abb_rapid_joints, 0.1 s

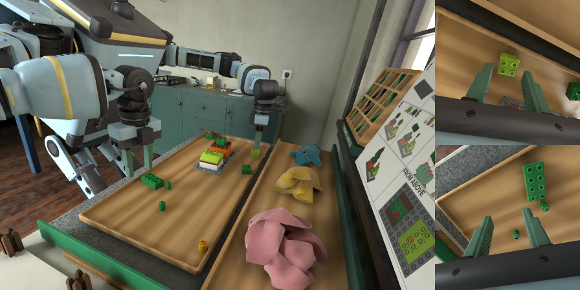R joints 97 63 -77 133 79 -92 -97, 375 -261 94, -1 0 -100, 26 97 0, 44. L joints 114 25 -99 75 89 -79 61, 595 153 60, -1 0 -100, 18 -98 0, 43. Torso joints 388. Base. Camera 721 -639 373, -32 86 -39, 93 37 7
T_ROB_R: MoveAbsJ [97.3,63.1,-77.3,132.5,79.3,-91.9,-96.8], vmax, fine, tool0;
T_ROB_R: g_MoveTo 43.6;
T_ROB_L: MoveAbsJ [114.1,25.0,-98.7,74.9,89.2,-79.2,60.7], vmax, fine, tool0;
T_ROB_L: g_MoveTo 42.6;
Set_torso [387.6];
Set_base [0.0,0.0,0.0];

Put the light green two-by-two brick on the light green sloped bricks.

T_ROB_L: MoveAbsJ [113.3,24.9,-98.9,74.9,88.4,-78.4,61.0], vmax, fine, tool0;
